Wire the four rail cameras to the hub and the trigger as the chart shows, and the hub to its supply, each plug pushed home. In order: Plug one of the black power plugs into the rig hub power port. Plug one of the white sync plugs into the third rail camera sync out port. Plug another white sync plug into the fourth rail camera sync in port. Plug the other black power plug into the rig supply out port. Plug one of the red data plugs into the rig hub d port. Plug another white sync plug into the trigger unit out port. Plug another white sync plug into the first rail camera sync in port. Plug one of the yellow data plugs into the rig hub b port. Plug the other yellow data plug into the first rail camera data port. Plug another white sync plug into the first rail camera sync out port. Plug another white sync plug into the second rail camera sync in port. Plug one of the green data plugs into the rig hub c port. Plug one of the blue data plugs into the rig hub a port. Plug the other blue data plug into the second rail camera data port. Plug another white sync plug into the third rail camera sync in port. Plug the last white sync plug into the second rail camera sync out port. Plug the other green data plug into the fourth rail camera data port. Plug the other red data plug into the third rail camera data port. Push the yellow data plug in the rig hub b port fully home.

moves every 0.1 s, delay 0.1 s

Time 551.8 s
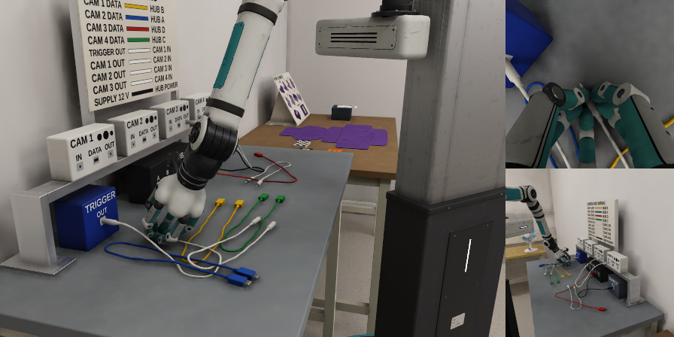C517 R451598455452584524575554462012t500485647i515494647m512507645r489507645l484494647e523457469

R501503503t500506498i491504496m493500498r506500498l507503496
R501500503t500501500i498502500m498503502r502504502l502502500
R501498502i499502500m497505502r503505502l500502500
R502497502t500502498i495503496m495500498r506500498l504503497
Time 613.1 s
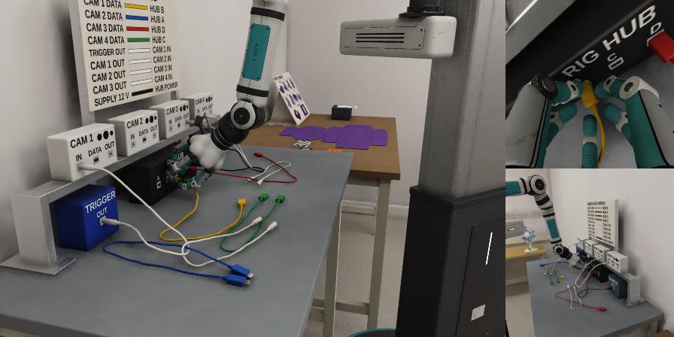C517 R451588519429567521565574481035t500474646i524492647m515521647r485521647l476492647e526449512

hold
R505487499
R510475497499500499500
R517469494498501496500
R524471492498503494500
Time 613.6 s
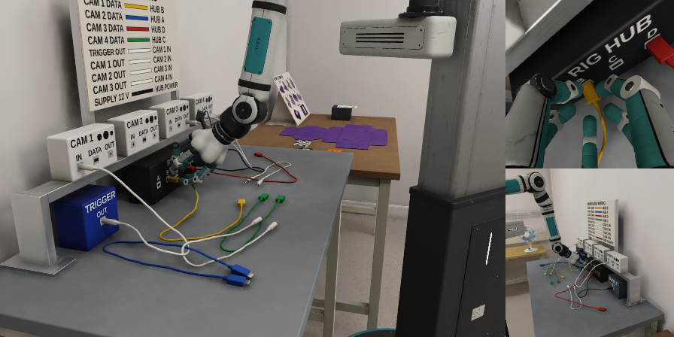C517 R453583518429568520565574481036t500474646i524492647m515521647r485521647l476492647e527443512

R526478491498511495500
R526486490498520496500
R526490488499525496500
R525492488499527497500
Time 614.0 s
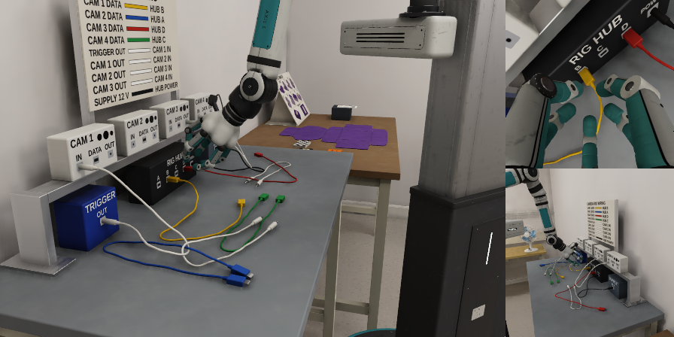C517 R464574515438573528566568468036t500474646i524492647m515521647r485521647l476492647e533431506

R523495489499527498500
R521497489499528499500
R521497489500529499500t500498500i502499500m501501500r499501500l498500499
R525498486500532499500m501502500
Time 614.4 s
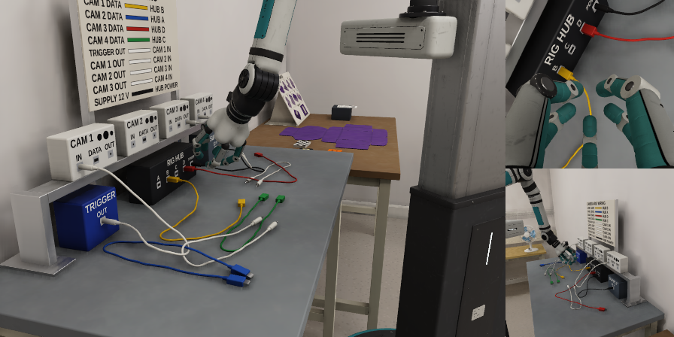C517 R473572511455575548550566443036t500474646i524492647m515521647r485521647l476492647e537430496

R529499482500535499500
R530504482500535499500t500498500i502499500m501502500r499502500l497499500
R528518487500531499500t500495500i505499500m503504500r497504500l495498500
R521528494500524499500t500497500i503499500m502502500r498502500l497499500
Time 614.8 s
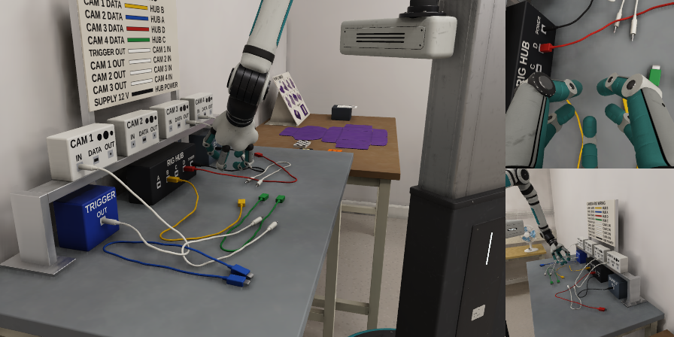C517 R485572504483576563518565427040t500472646i526491647m516523647r484522647l474492646e539434488

R512526500500514500500t500495500i505499500m503504500r497504500l495498500
R504517503500506500500t500494500i506498500m504506500r496506500l494498500
R502510504t500494500i506498500
R502506503m502503500
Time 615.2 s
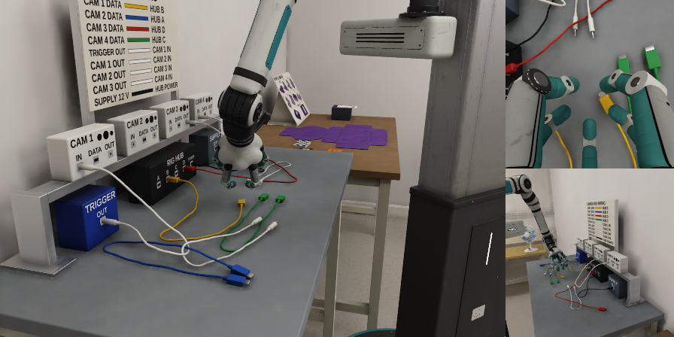C517 R491582503499575566501566425051t500466646i532490647m520527647r480527647l468490646e536445486

hold
hold
hold
R500512503t500502500i497501500m498498500r502497500l502501500
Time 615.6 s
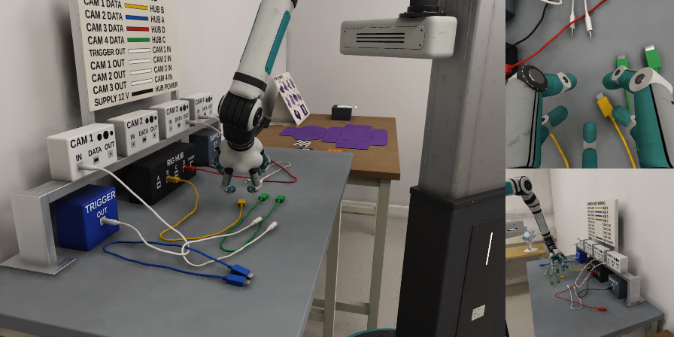C517 R492584504499575566501566425059t500462646i536488647m522530647r478530647l465489646e536447486

R500523505i497501499m498497499r502497499
R501526505t500505498i492503497m495494497r505493497l507502498
R500521503t500502500i498501500m499498500r501498500l501500500
R500514501t500504501i497501501m499498501r502498501l503501501
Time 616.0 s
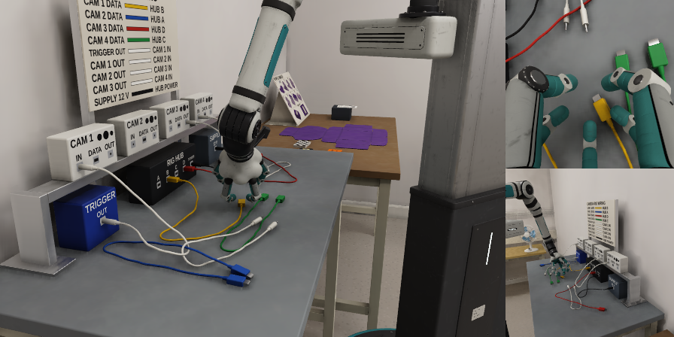C517 R491591505499575566501566425052t500465646i532490646m519527646r480527646l467490646e534454486

R500508500t500504501i498500501r501498501l502501501
R501505498i496501501m498498501r502497501l503501501
R501506498t500506500i494502500m496498501r503497501l505502500
R501506497t500508500i492503500m494497501l508502500
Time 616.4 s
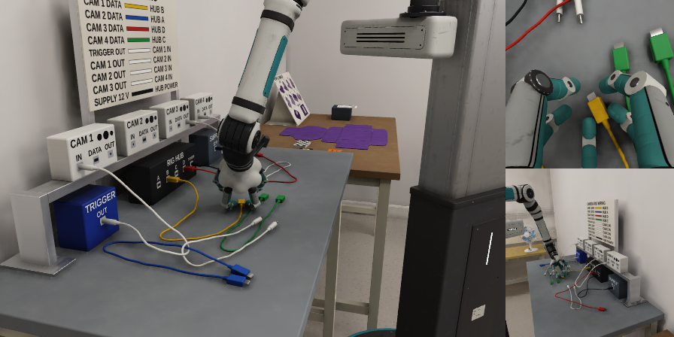C517 R491595504499576565501565424042t500470646i529490647m519521646r482522646l470491647e534458486

R501506498t500510500i494502500r504499501l510503500
R501505499t500511500i493502500m493499501r505498501l511503500
R501505501t500505500i495502500m497505501r501504502l505502500
R501505502t500505500i494502500r500506502l506502500
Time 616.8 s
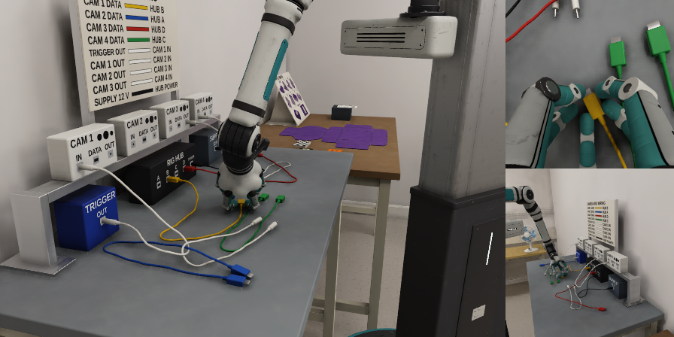C517 R491597503499576565501565424025t500480647i522493647m517513645r485514645l480493647e534459485

R501505503i494502500
Rt500503499i496501498m494503501r504502501l504501498
R502503503t500506497i492502495m490498498r507497498l509503495
R502500503t500506497i492502495m489497498r508496498l509503495
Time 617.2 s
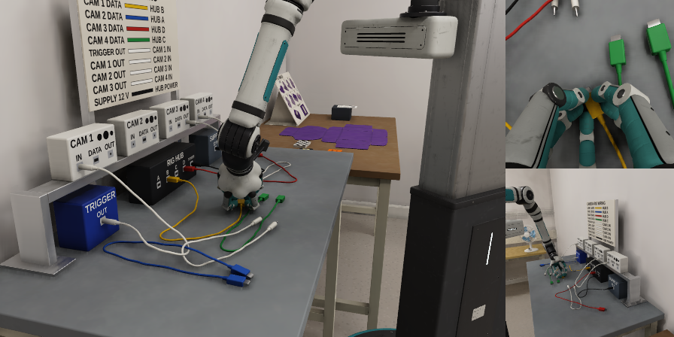C517 R491597502499576565501565424020t500485647i515495647m517511645r486512644l485495647e534460485

R502497504m490498497
R502495503
R502493502i496501498m490498497
R501490501t500503499
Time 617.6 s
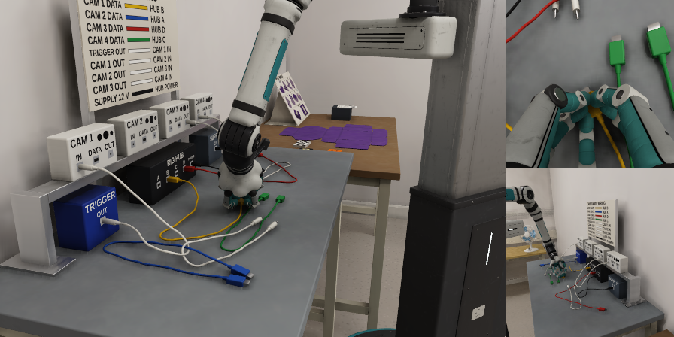C517 R491597503499576565501565424016t500489645i511497644m515510645r486511646l490498644e534459486

R501489500
R502491500
R501492500r509496496
R501494500
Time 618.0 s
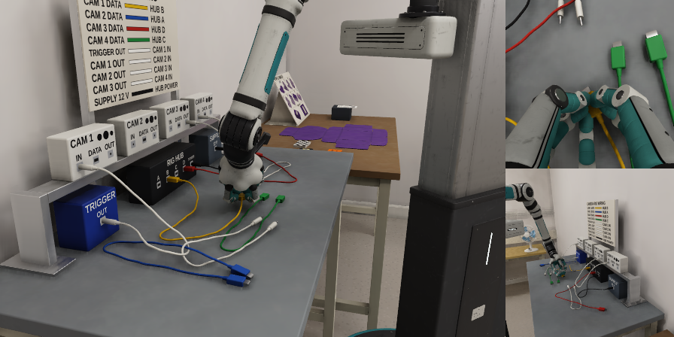C517 R492593503499576565501565424015t500490645i511497644m515510645r486511646l490498644e534455485

R501496501
hold
hold
hold
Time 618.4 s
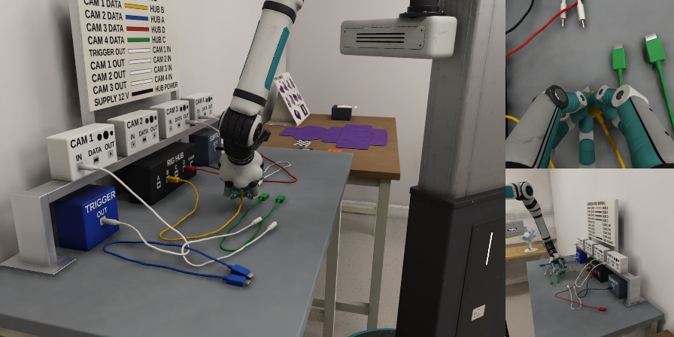C517 R492591503499576566501566424015t500490645i511497644m515510645r486511646l490498644e535454486

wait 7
R496483499500494500500t500503497i495501497m489496495r510495495l506501496
R491466497501488500500t500508495i489503493m485490491r514489491l512503492
R487455491502483501500t500511493i485504490m483487488r516486488l516504489
R485454486503479501500i484504490r516486488l516504489
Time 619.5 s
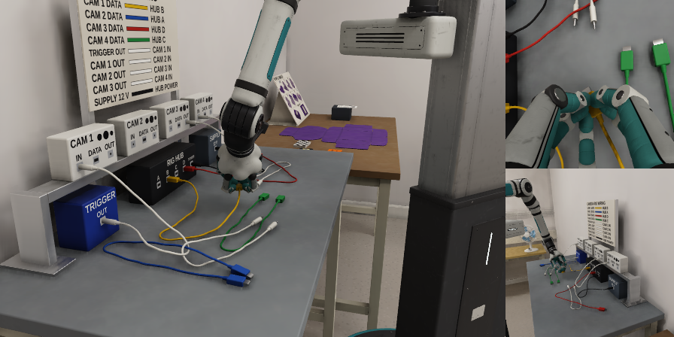C517 R489584502493575565507566425014t500490644i511497643m515510645r486511645l490498644e536447485

R479455477503476501500r516487488
R475458469503475501500
R473464462503474501500
R472469457503473502500
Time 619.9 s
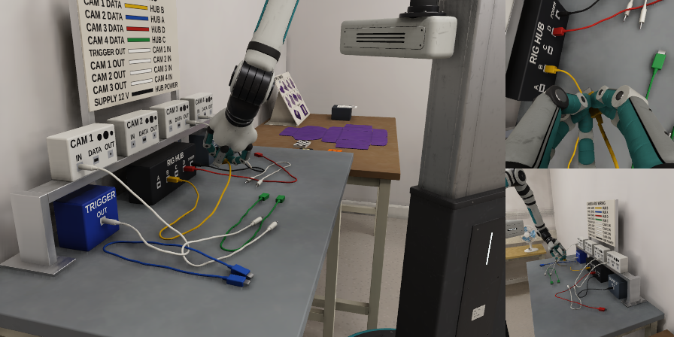C517 R480566493470573562531569434012t500492643i510497644m515509645r486510645l490498644e543432483

R470474455503473503500
R468478454503473503500
R464487458503473504500
R460495463503475505500
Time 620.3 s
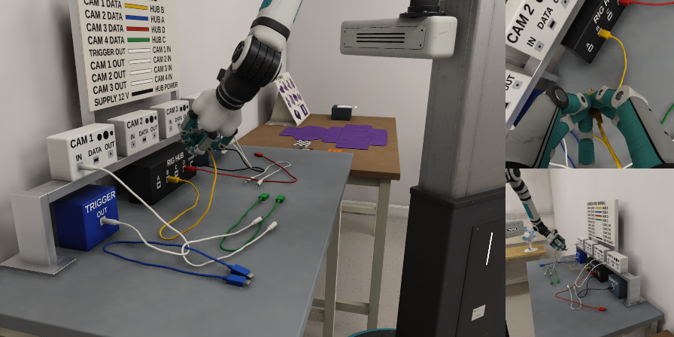C517 R466554473446569548551573455012t500492643i510497644m515509645r486510645l490498644e548428479

R456504469502477505500
R454508475501480505500
R455510486501485505500
R459508497500490503500
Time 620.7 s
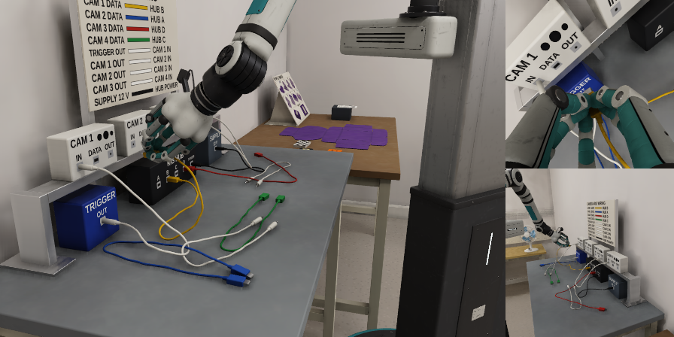C517 R447554457428563530558578477012t500492643i510497644m515509645r486510645l490498644e544436478

R469505504
R479502506499498501500
R488500505
R493499504
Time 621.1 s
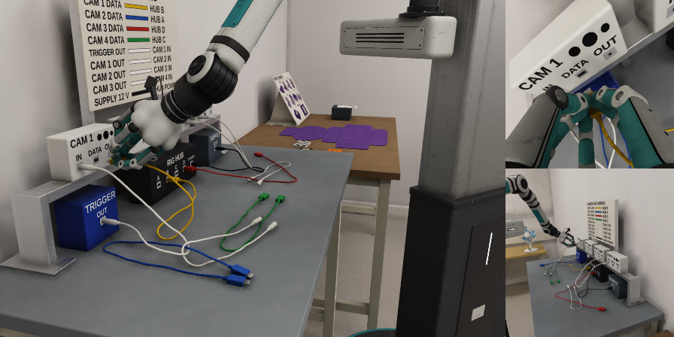C517 R433557456424561523558579482012t500492643i510497644m515509645r486510645l490498644e539444481

R497499503
hold
hold
R501499501
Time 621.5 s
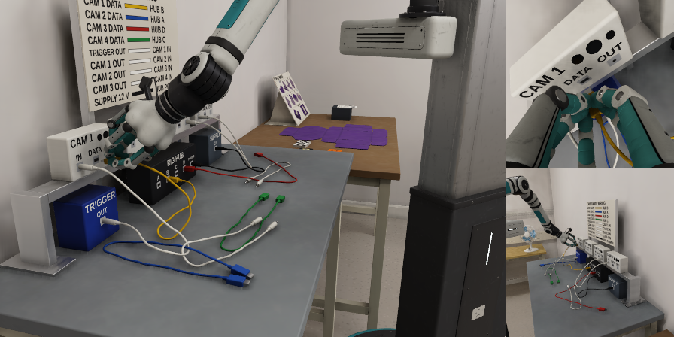C517 R430557457424561523558580482012t500492643i510497644m515509645r486510645l490498644e539445482

hold
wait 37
R499500502501500502500
R496501503501500504500
R496501504501500505500
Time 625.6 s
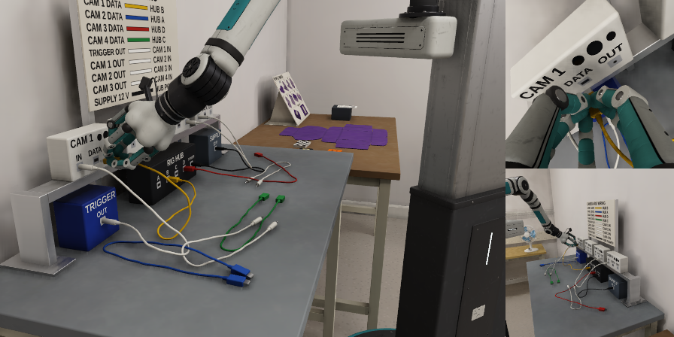C517 R430557458423559523556581483012t500492643i510497644m515509645r486510645l490498644e539446482

R496500504501500504500
R496499503
R496498503
R497499502
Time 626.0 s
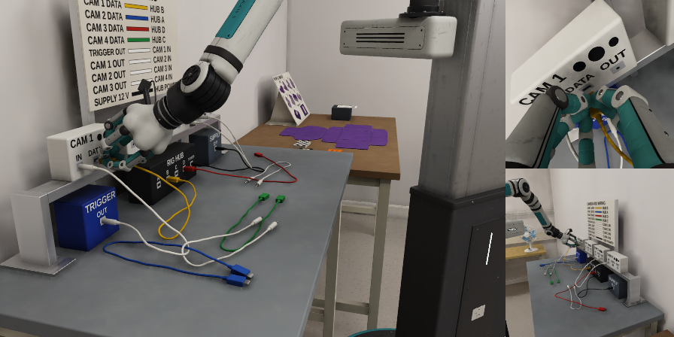C517 R427557458420555524553583484012t500492643i510497644m515509645r486510645l490498644e538449482

R497499502
hold
R499499501
hold
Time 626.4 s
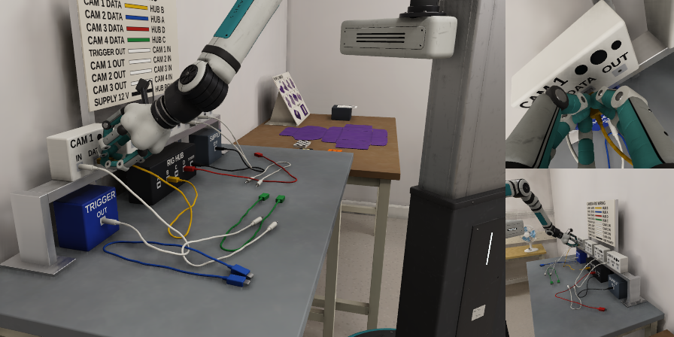C517 R427557459420555524553583484012t500492643i509498643m514509645r486510645l492499642e538449482

hold
hold
hold
hold
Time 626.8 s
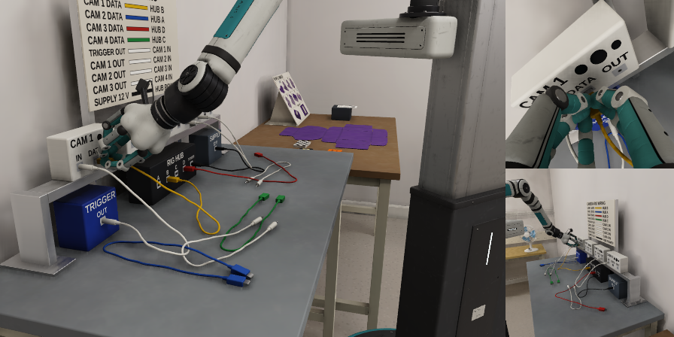C517 R427557459420555524553583484012t500492643i510498643m514509645r486510645l492499642e538450482

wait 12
R500498501
hold
R499499502
hold
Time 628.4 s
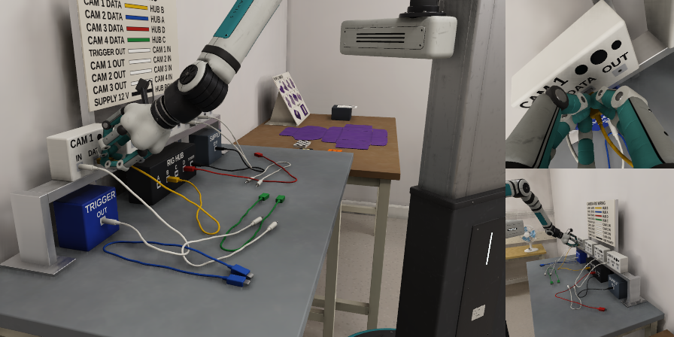C517 R427557459420555524553583484012t500492643i509498643m514509645r485510645l492499642e538450482

hold
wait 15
R501499500
R502499499
R503499499
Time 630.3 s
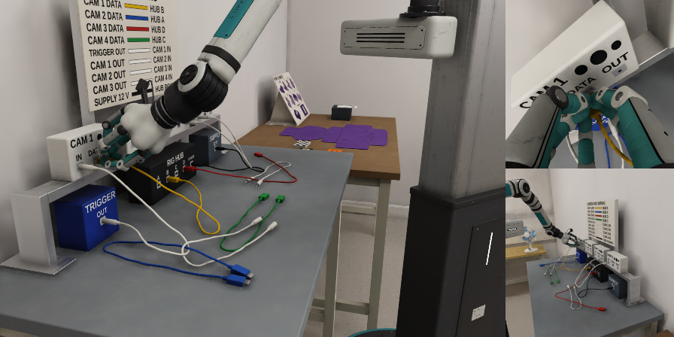C517 R427557459420555524553583484012t500492643i509498643m514509645r485510645l492499642e538450482

R503498500
hold
hold
Ri486504490
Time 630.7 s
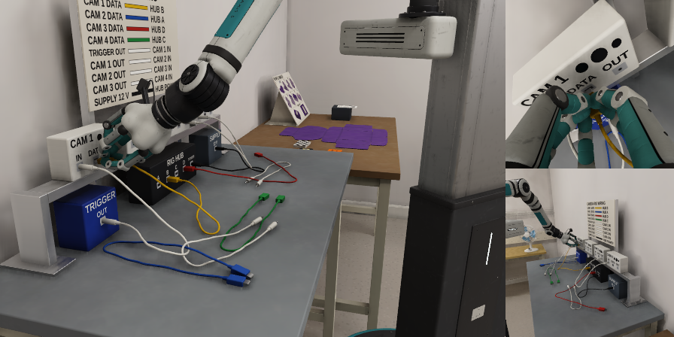C517 R427557458420555524553583484012t500492643i509498643m514508645r485510645l492499642e538449482

hold
hold
hold
hold
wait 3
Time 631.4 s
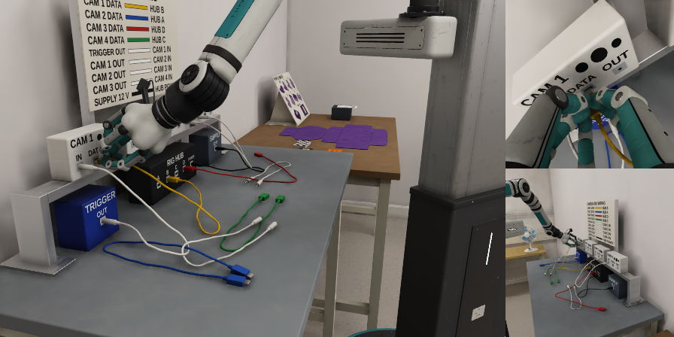C517 R427557458420555524553583484012t500492643i509498643m514509645r485510645l493499642e538449482

hold
hold
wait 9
R502498502
R502498503
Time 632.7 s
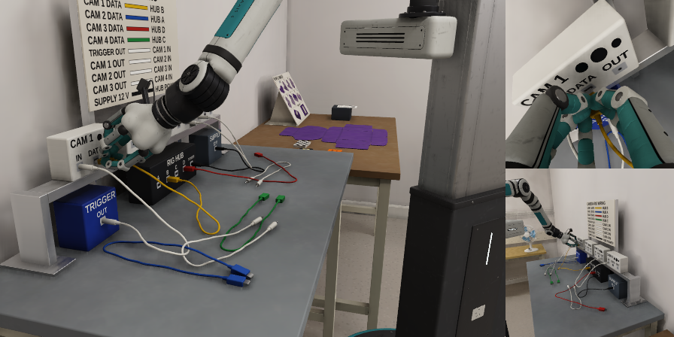C517 R427557458420555524553583484012t500492643i508498642m514509645r485509645l493499642e538449482

R501498503
hold
R499499502
R498499503
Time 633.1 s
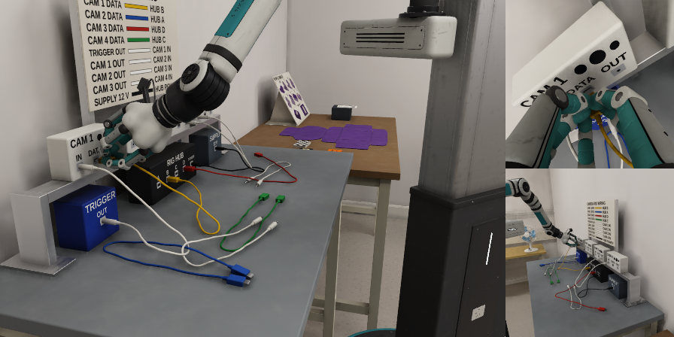C517 R427557459420555524553583484012t500492643i508498642m514509645r485509645l493499642e538448482

hold
hold
hold
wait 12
R499499502
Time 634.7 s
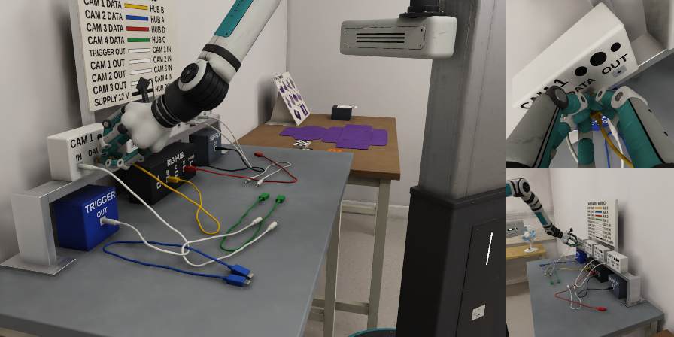C517 R427557459420555524553583484012t500492643i508498642m514509645r485510645l493500642e538449482

R497499502
R496500503
R496500504
R495500504
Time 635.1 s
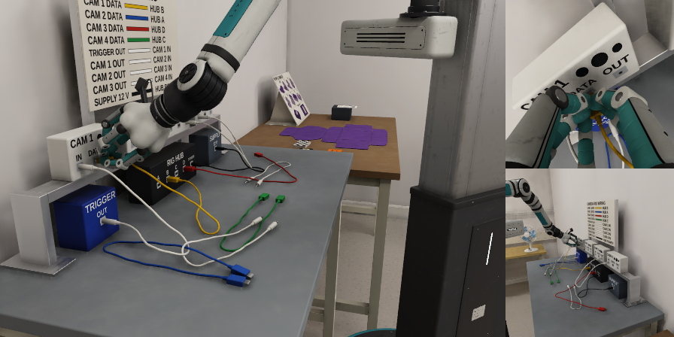C517 R426557459420556524553583484012t500492643i508498642m514509645r485510645l493500642e537449482

R494500504l513502491
R495499505t500504497i492501495m487492493r514491492l508500496
R497497504t500497501i501498501m494498498r508498498l498497501
R498497503t500488503i511495504m500506502r503507501l488494505
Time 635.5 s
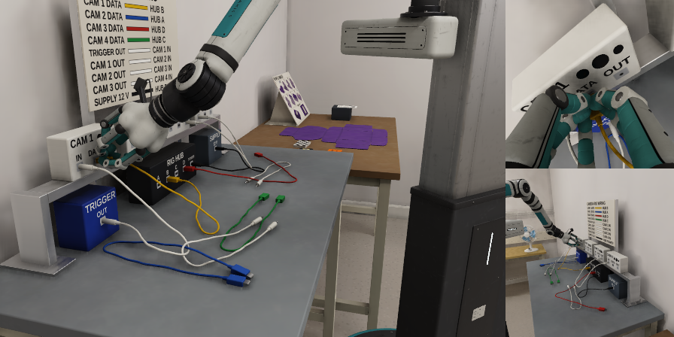C517 R426557459420556524553583484013t500491643i509498642m514509645r485509645l493499642e537450483

R499498502499500499500t500492503i508497504m496506502r505505501l491496504
R504500500499500497500t500492502i509497503m497508502r501506501l490496503
R507501499499500495500t500492501i508498501m500509500r501508500l491497501
R508503499498500494500t500489500i510497500m502512499r499512499l490497500
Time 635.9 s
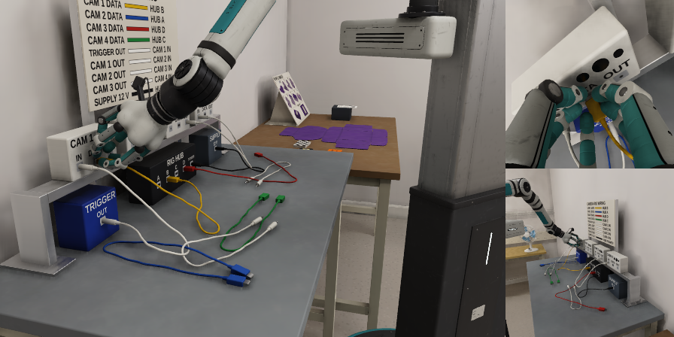C517 R425557460422558523556581483026t500481646i518494647m515515648r484515647l482494646e537449483

R507504499498500493500m501513499r499512499l492497500
R506503500498499494500m501510499r498509499
R505501500498499495500m501501500r498501500
Rm501496500r499497500
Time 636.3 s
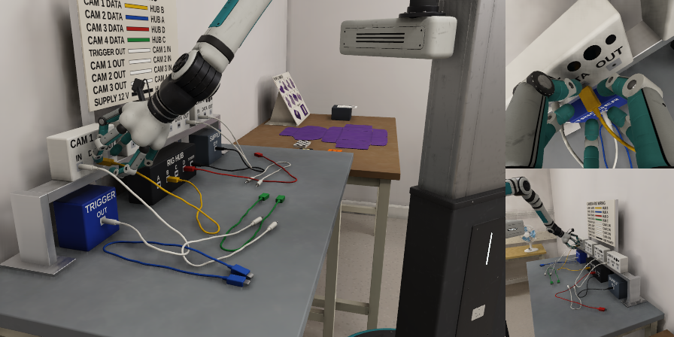C517 R428559459427566521563576481047t500471646i526491646m517528646r483528646l473491646e537447484

hold
hold
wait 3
R501500502
hold
